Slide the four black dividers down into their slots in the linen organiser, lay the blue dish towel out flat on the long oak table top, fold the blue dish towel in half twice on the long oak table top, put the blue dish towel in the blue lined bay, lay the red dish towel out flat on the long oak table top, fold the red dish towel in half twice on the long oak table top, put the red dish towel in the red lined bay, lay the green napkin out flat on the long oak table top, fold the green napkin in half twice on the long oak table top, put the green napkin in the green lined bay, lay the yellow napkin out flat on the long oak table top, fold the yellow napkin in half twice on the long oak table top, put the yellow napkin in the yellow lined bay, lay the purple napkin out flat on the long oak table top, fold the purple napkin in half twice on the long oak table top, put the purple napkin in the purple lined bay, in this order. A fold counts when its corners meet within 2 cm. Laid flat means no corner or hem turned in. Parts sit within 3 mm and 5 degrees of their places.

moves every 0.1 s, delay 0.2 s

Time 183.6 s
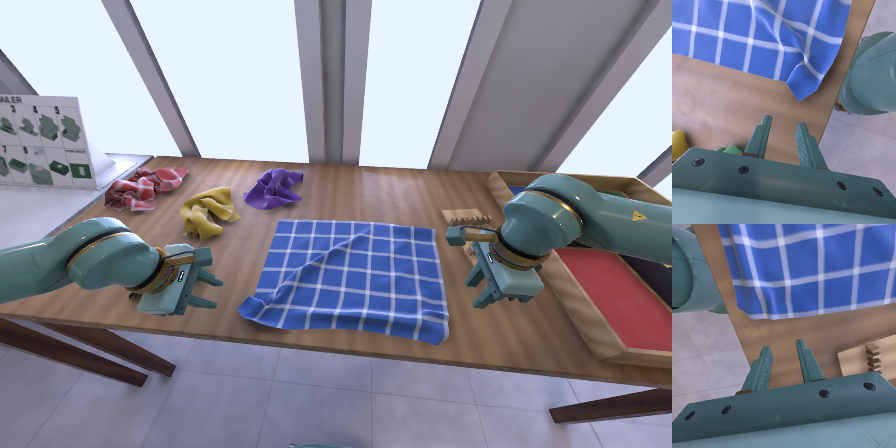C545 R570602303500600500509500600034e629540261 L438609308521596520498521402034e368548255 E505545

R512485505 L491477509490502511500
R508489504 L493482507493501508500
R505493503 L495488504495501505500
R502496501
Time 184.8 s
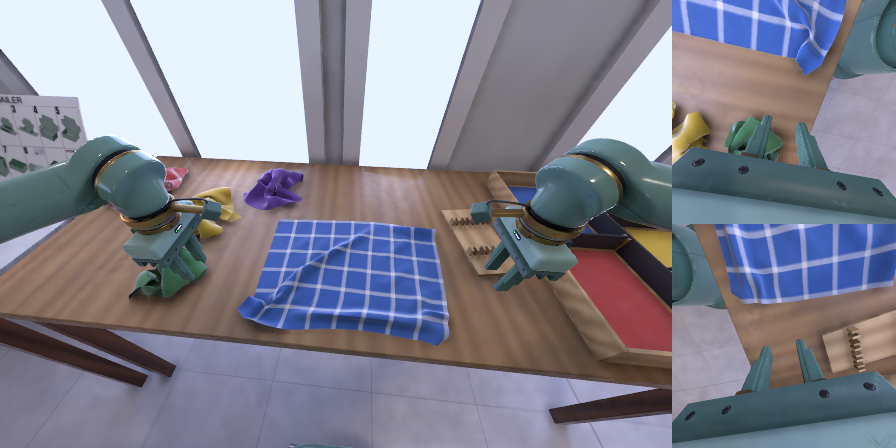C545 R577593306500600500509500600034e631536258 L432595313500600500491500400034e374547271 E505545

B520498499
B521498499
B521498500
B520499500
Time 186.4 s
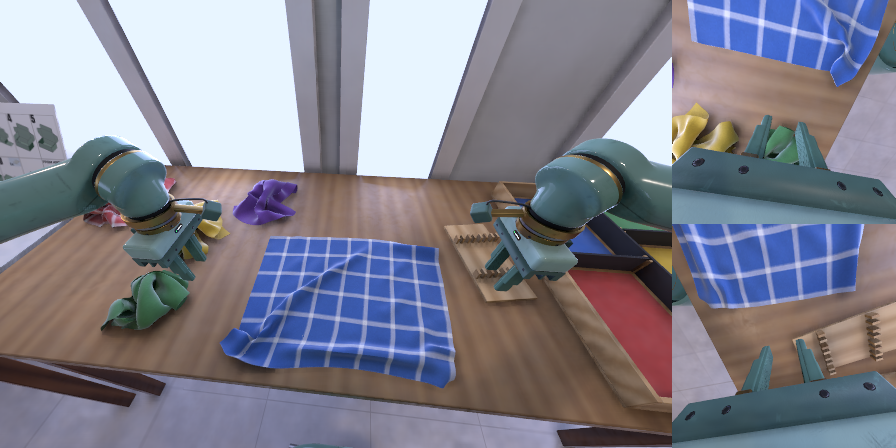C545 R577594306500600500509500600034e631536258 L432595313500600500491500400034e374547270 E505545

R498500505 L504499506500515500500
R498501506 L505499507500518500500
R497501506 L505500507500518500500
R497501506 L505500507500518500500
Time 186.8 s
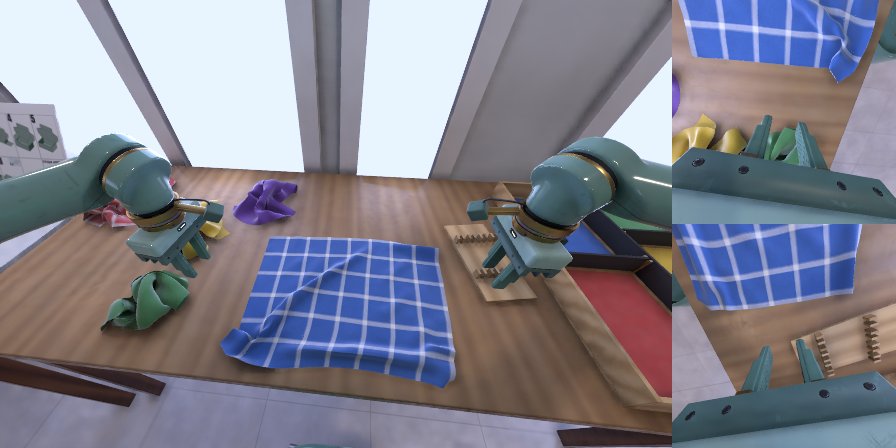C545 R576594308500600500509500600034e630536259 L433595315500600500476500403034e376547272 E505545

R497500506 L505500507501518500500
R497500506 L506500507501518500500
R497500506 L506499508500519500500
R497500506 L505499508500519500500
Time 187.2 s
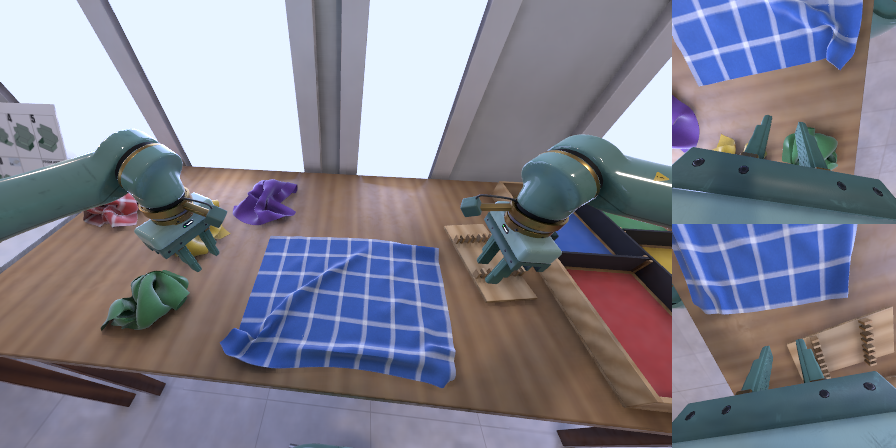C545 R575594311500600499509500600034e628536262 L436596318499600500450500413034e378547276 E505545

R497500506 L505500508500518499500
R497500506 L505500507500518499500
R496501506 L505499507500518500500
R496500506 L505499508501518500500
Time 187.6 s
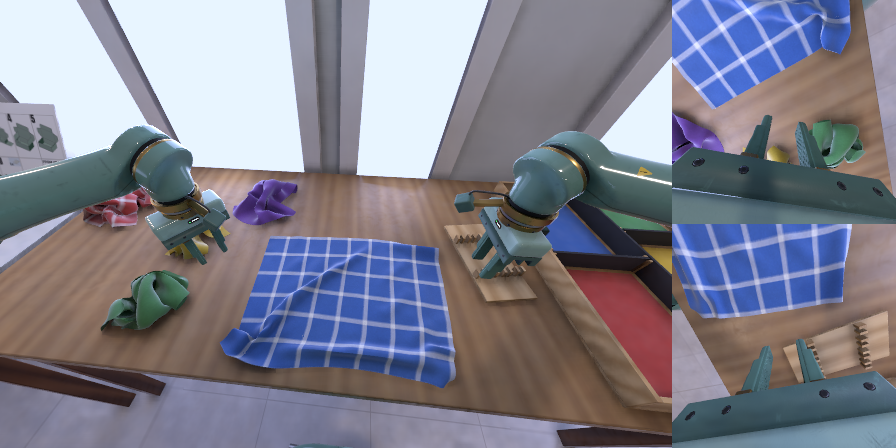C545 R574595314500600499509500600034e627537264 L438596322500600500428500431034e380546279 E505545

R497500506 L504500508501518500500
R497500505 L505500507500519500500
R497501505 L505499508500519500500
R497501506 L505499508500518500500
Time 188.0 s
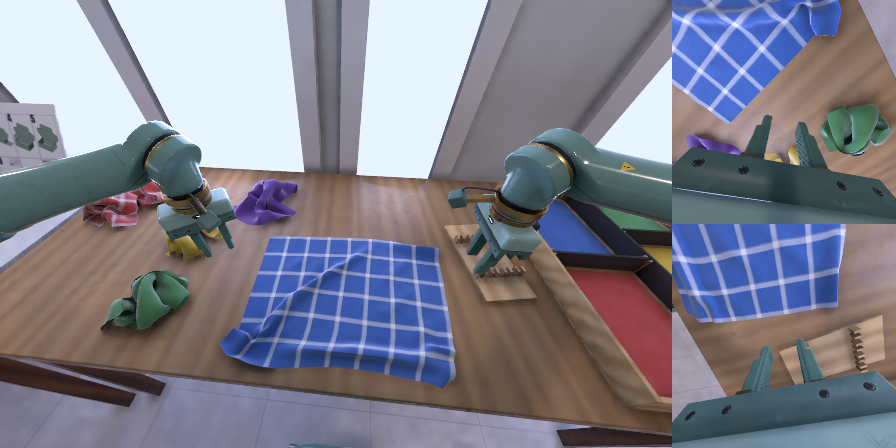C545 R572595316500600499509500600034e625537267 L440596326500600500412500453034e383545282 E505545

R497501506 L505499507500518500500
R497501505 L505499507501518500500
R497501505 L506500507501518500500
R497501505 L505501507500518500500
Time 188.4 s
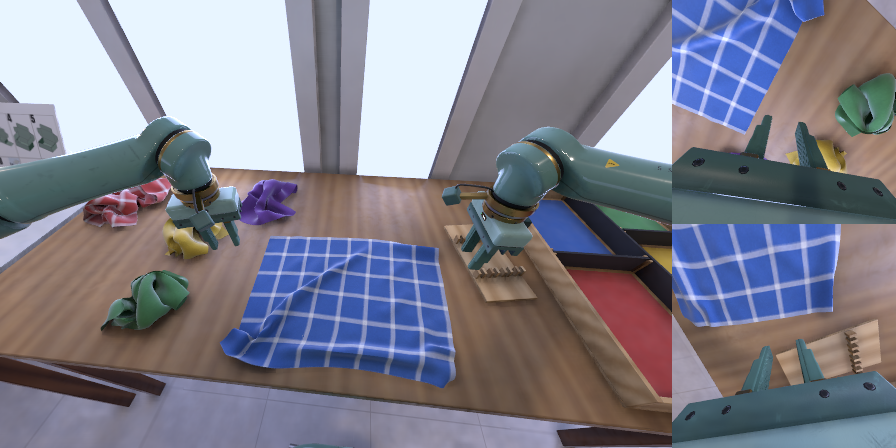C545 R571596319500600499509500600034e623537269 L443595329500600500402500480034e385544285 E505545

R498502506 L504502507500518500500
R498504507 L505504507500518500500
R498506507 L505505508500519499500
R499506507 L505505508500519499500
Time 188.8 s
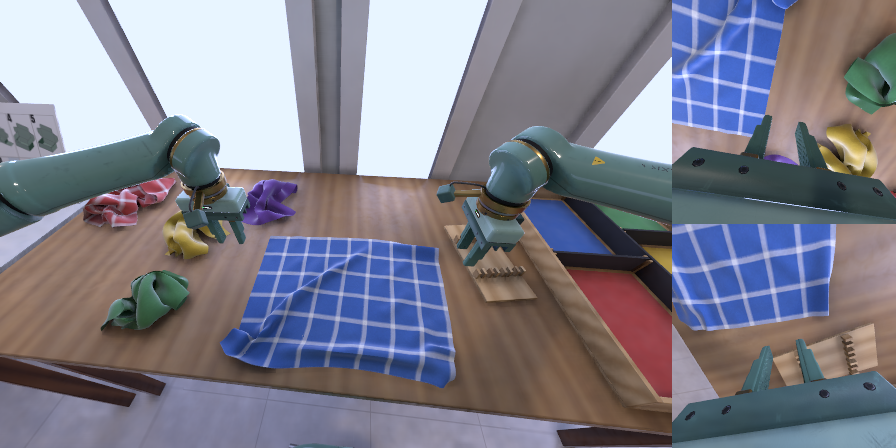C545 R570596322500600499509500600034e621537271 L445596332500600500400500508034e388543288 E505545

R499505506 L505505507501518500500
R499506507 L505506507501518500500
R498506508 L505506507500518500500
R499507508 L505507506500518500500
